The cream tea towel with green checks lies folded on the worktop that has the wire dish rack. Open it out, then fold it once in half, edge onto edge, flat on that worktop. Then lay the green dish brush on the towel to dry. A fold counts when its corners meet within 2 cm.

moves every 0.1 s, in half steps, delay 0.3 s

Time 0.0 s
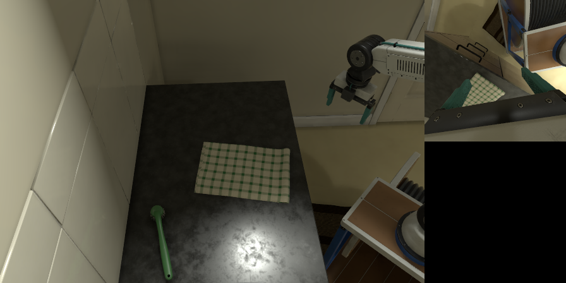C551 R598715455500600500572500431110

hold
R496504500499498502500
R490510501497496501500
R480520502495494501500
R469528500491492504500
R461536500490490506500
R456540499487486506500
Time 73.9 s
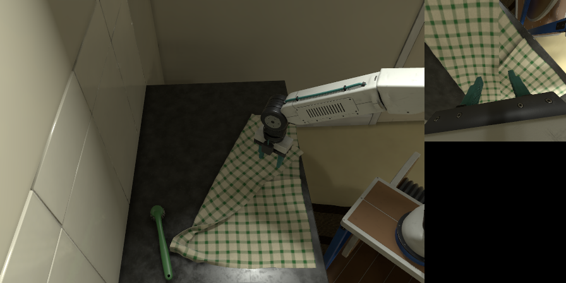C551 R541748434500600500577500436056

R546518537498534503500
R543520537500532504500
R542522535499532502500
R542522535499534502500
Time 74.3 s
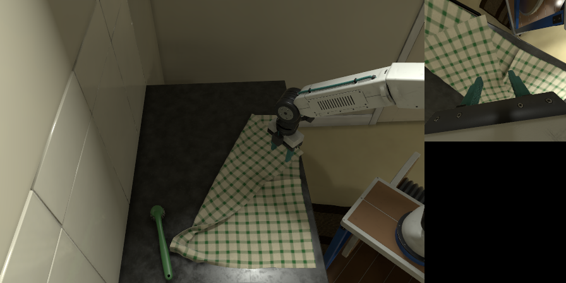C551 R552751442498600499557500418056

R542524535498534503500
R542524535500534504500
R542528532501534503500
R539532528499530502500
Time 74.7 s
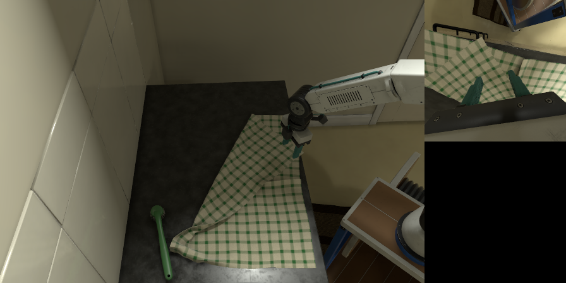C551 R561756450495600499535500406056

R534538525498524503500
R528540524501518503500
R520534517502512501500
R514524508501508503500
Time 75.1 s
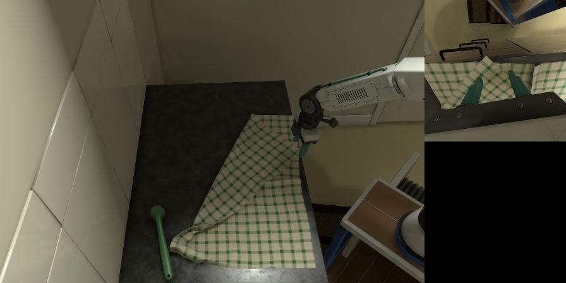C551 R570763457492600499511500401056

R510512503
hold
R500500500
hold
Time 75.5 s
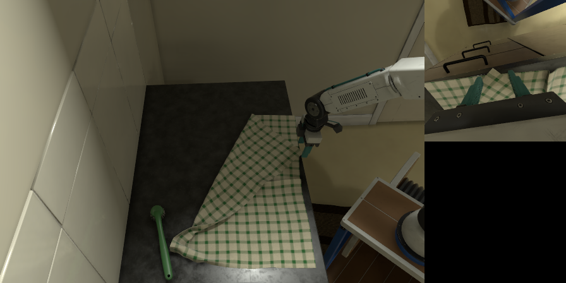C551 R574770460490599500502500400056

R500502500500500500494
R497508501499506497500
R497514501499514497500
R497518501499516497500
R499516502501514498500
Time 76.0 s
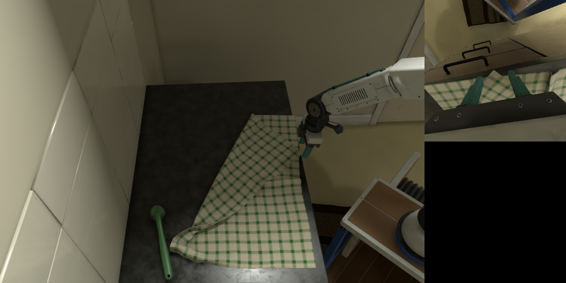C551 R574771460490600500500500400050

R498510503500508500500
hold
R502500501
hold
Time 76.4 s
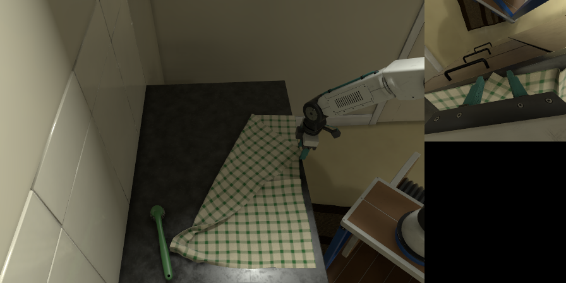C551 R573774460492600501491500400050

hold
R500502500
hold
R498502499
R500504500
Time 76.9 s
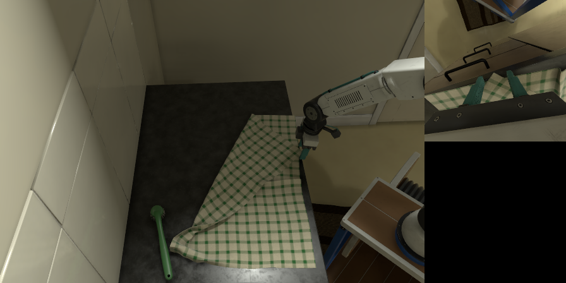C551 R574774460491600501490500400050

R500504500
hold
R500502500
hold
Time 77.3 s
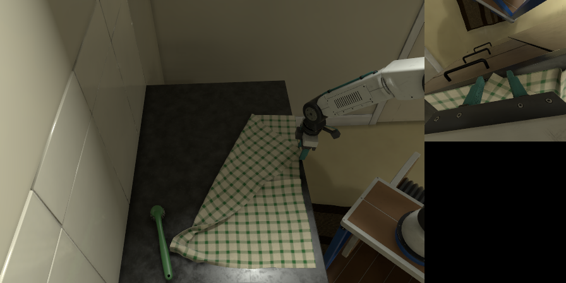C551 R573775460491600501491500400050

R499502502
hold
R498502499
hold
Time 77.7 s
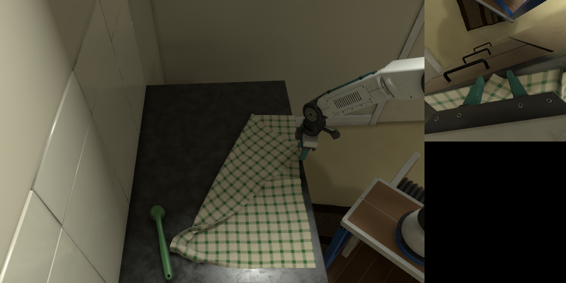C551 R573775460491600501491500400050

hold
hold
hold
hold
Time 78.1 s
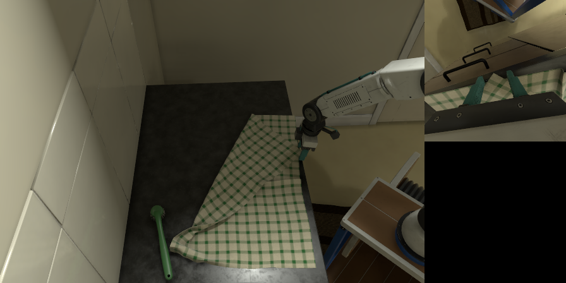C551 R573775460491600501491500400050

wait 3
R501496498
R504492498
R505494499
R507496500
R504500500
R502502501
hold
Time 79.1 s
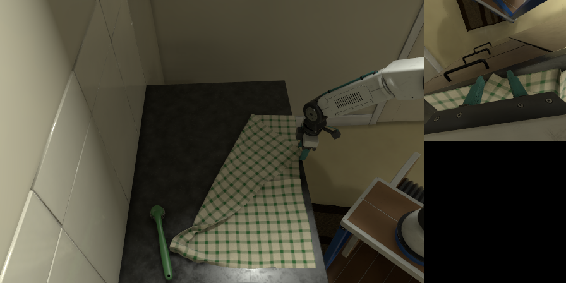C551 R574774460491600501491500400050

R500500500
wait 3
R501502503
hold
hold
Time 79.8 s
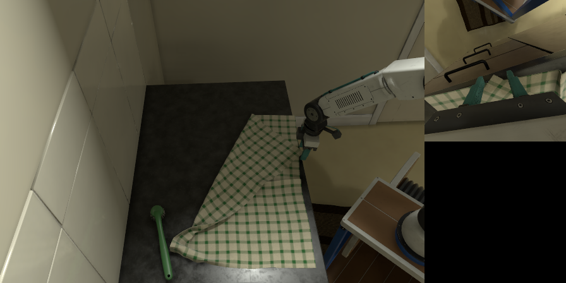C551 R574775460491600501491500400050

R500502500
hold
R501502498
R501502498
R500504500
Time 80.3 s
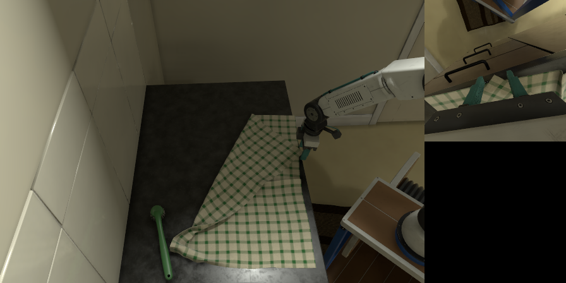C551 R574775461491600501491500400050

R500504500
R500500500
hold
hold
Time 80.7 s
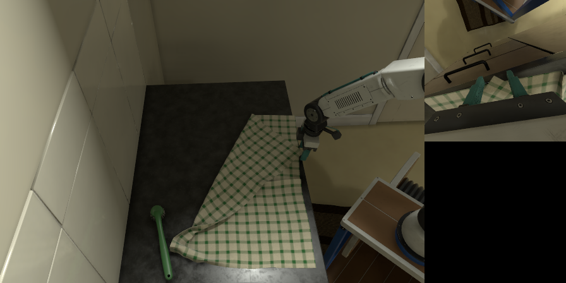C551 R574776460491600500491500400050

hold
hold
hold
R500500500500500500497
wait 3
R500500500500500500497
hold
R502500501500500500497
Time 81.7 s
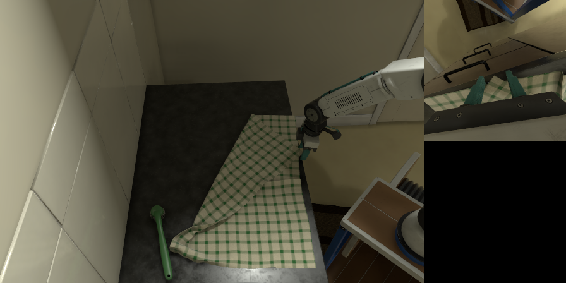C551 R574776460491600501491500400044

hold
R500500500500500500497
hold
R500500500500500500497
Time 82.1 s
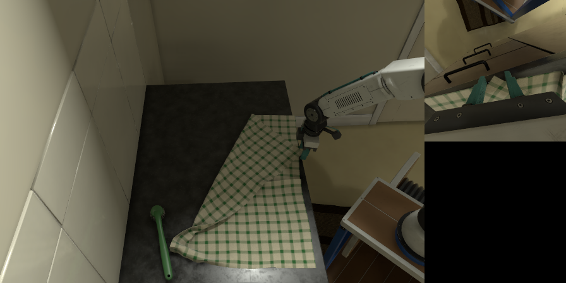C551 R575776460491600500491500400041

hold
R500500500500500500497
hold
R500500500500500500497
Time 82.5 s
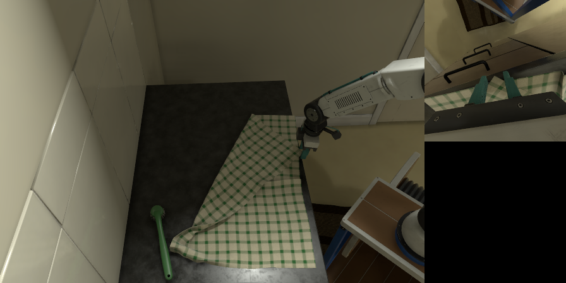C551 R574776460491600500491500400035

hold
R500500500500500500497
hold
R500500500500500500497
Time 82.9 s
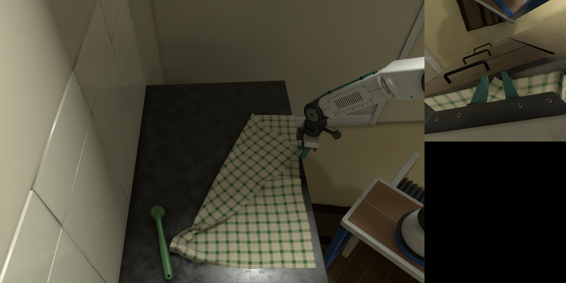C551 R574776460491600500491500400029

hold
R500500500500500500497
hold
R500500500500500500497
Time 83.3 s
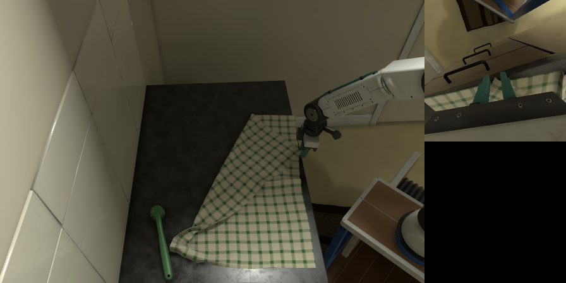C551 R574776460492600500491500400023

hold
R500500500500500500497
hold
hold
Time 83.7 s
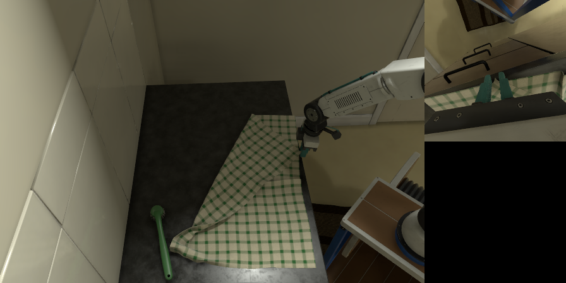C551 R574776460492600500491500400017

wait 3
R500500500500500500494
hold
R500500500500500500494
hold
hold
R501500498500500500497
hold
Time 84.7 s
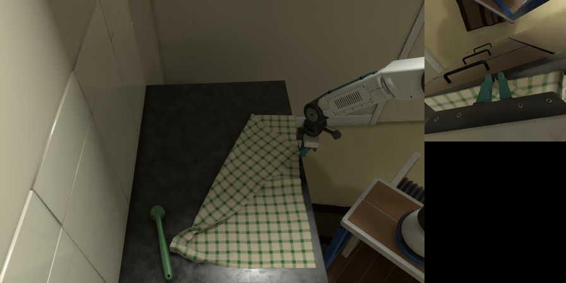C551 R574776460492600500491500400007

R500500500500500500497
hold
hold
hold
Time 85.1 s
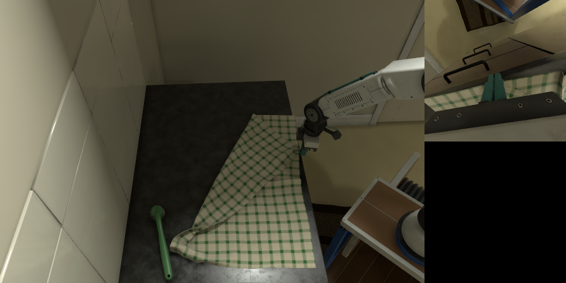C551 R574776460492600500491500400001

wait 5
R500494500
R498488499
R496478500502502501500
R496470500
R496462500
R493458500500502500500
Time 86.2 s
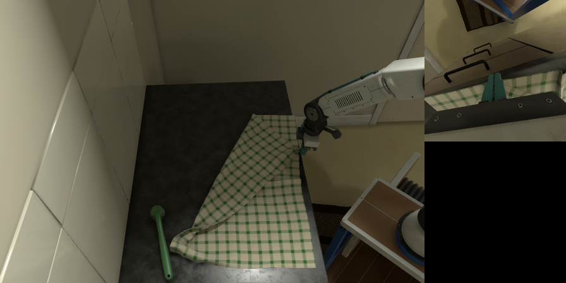C551 R574774460491600501490500400001

R492456502501502503500
R491458504501502503500
R490458506
R487458506499502502500
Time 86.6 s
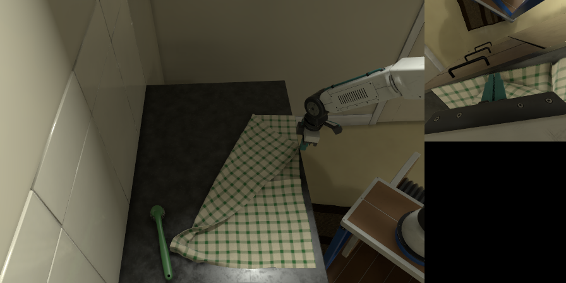C551 R573765460491600501489500401001

R483458509501504503500
R483458509
R487464506500502500500
R488470504499504502500
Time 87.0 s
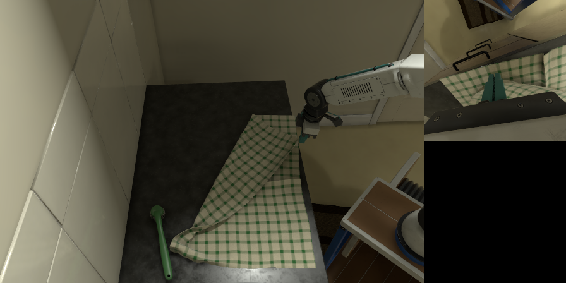C551 R570756462489599502487500401001

R491478504
R493484503
hold
hold
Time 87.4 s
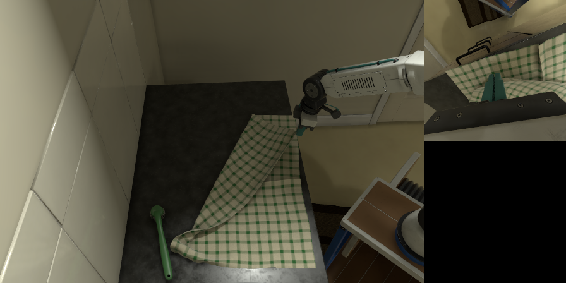C551 R567748463488599502485500401001

hold
R500498500
hold
hold
hold
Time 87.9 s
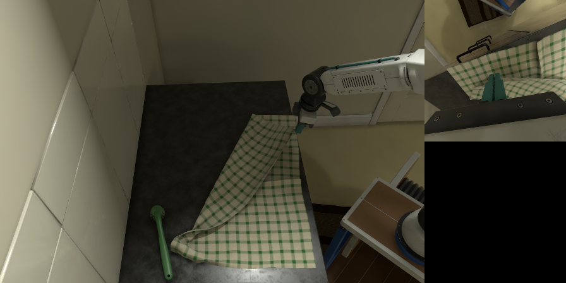C551 R566747463488599502485500401001

R493490503502502501500
R489480507502506501500
R482468510504508500500
R475458515506510501500
R464448521506514501500
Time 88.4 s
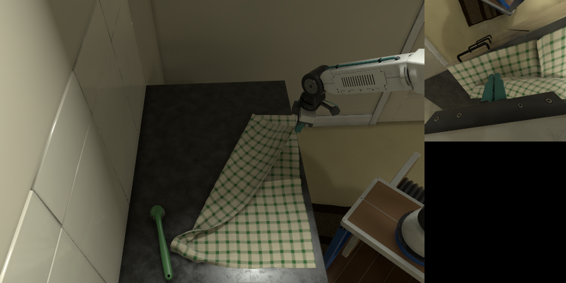C551 R565745464488599503483501402001

R457444526505516503500
R450444529504518505500
R445446530502520508500
R442450531502520508500
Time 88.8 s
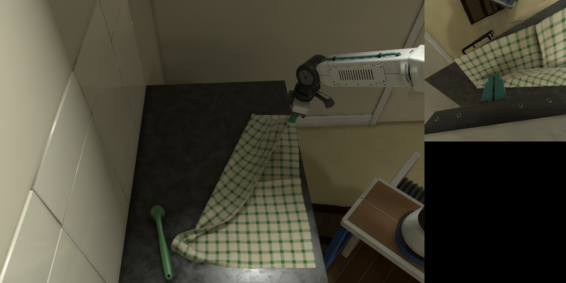C551 R557734468487599509473505404001

R442454531500520507500
R438460530499520509500
R432468532501520510500
R430474535503520511500
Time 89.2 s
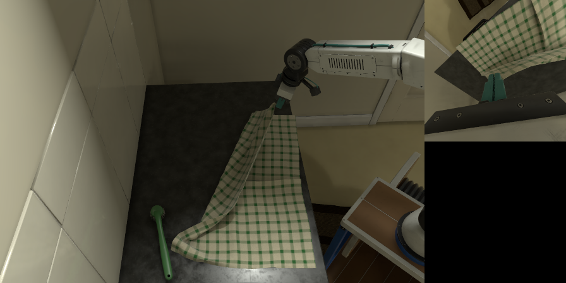C551 R545722475483598512458504409001

R431482538500520512500
R427486536500520512500
R426490535500522512500
R427494536502522513500
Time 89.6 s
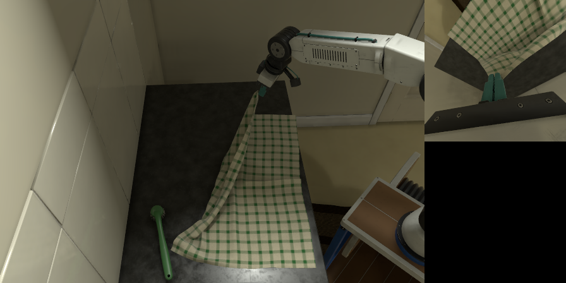C551 R530716483478596515445501417001

R428500539501520514500
R427508536501520514500
R427514536501522514500
R427518536500522516500
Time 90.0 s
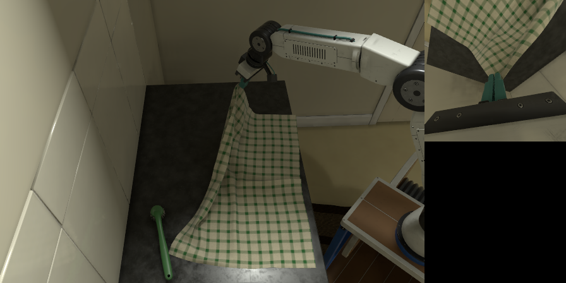C551 R513715491472594519432495427001

R428520539500520516500
R429524537500518516500
R433528535501518517500
R437536532501518517500
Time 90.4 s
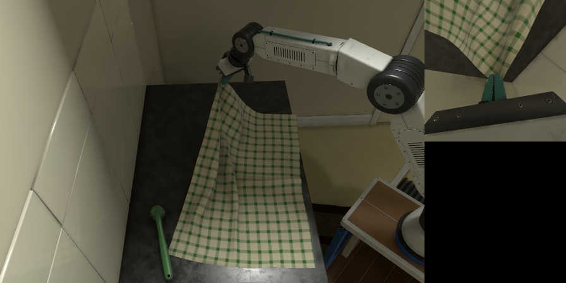C551 R497719499466591524422487439001

R438542533500518516500
R443548533500518516500
R448552532500516516500
R451554531498514515500
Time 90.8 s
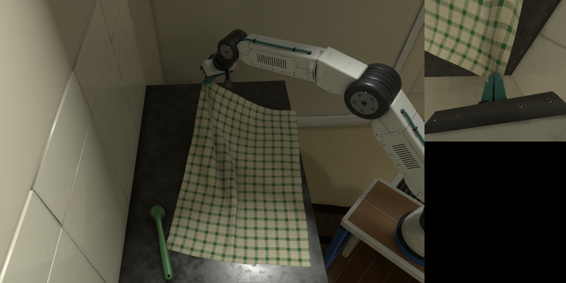C551 R483727507459587529416477450001

R452556530498514515500
R454558526500514516500
R456562523500514516500
R463564520499512513500
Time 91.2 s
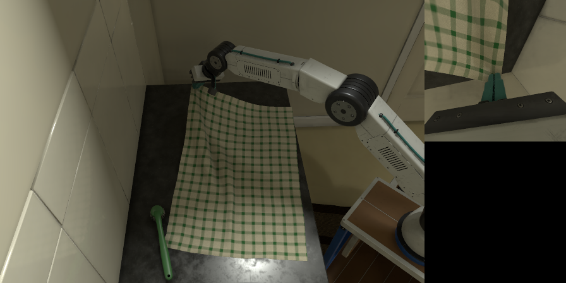C551 R471739514453582533414467461001

R466568517498510511500
R475564515498510511500
R481558512499508509500
R488540509500504507500
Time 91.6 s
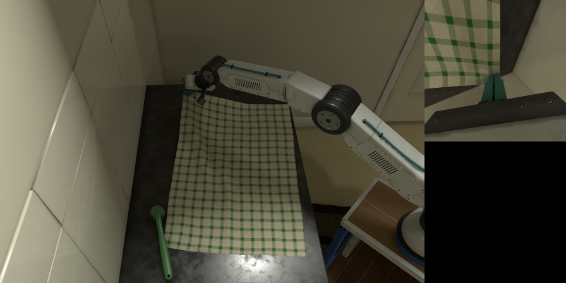C551 R463753518449578537414458469001

R491528507500502504500
hold
R499502502
R500498500
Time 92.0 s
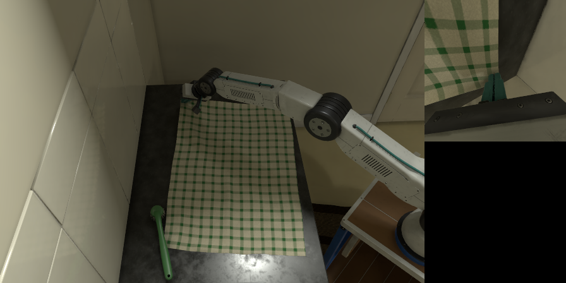C551 R459763521447575538416454473001

hold
hold
hold
hold
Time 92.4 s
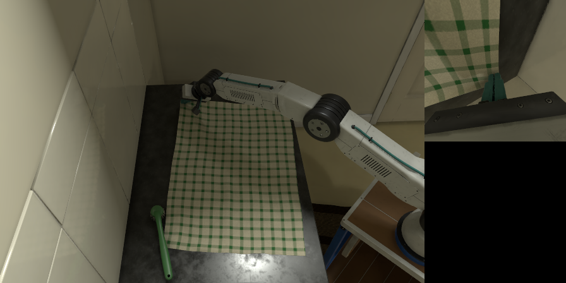C551 R459764521446575538416453473001

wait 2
R500502500
R500504500
R499510502
R497514501
R497518501
R498520503500502500500
R500520504
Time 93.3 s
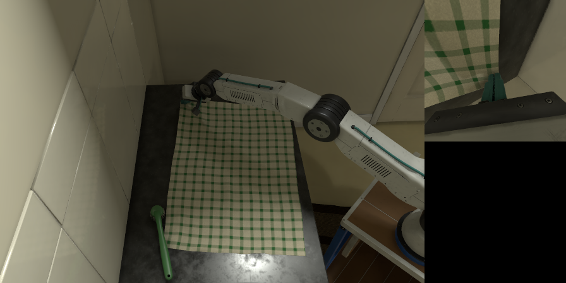C551 R459765521446575538416453473001

R498516503
R499512502
R501508503
hold
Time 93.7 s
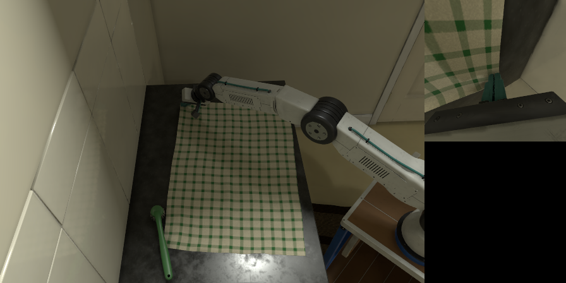C551 R459769521447575539415454474001

R500500500
hold
hold
R500500500500500500523
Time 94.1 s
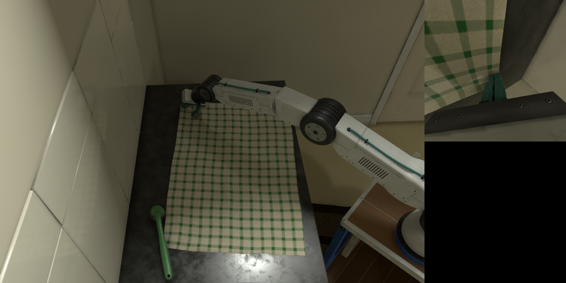C551 R458771522447575539415454474001

hold
hold
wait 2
R501496498
R503496499
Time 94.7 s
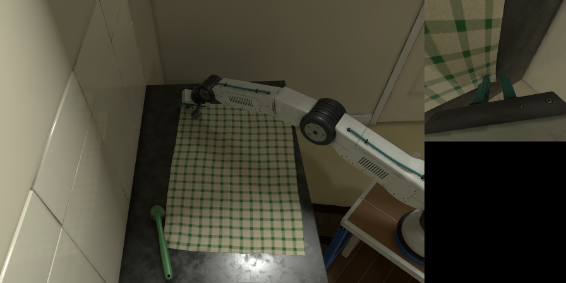C551 R458771522447575539415454474024

R503496499
hold
hold
hold
R498492499
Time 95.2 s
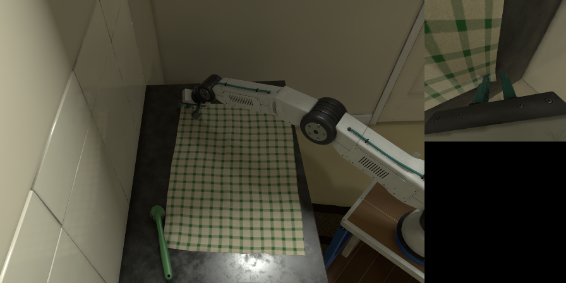C551 R459770522447575539415454474024

R499482497
R500470500
R501460503498498499500
R504456500498496496500
R509456496498492492500
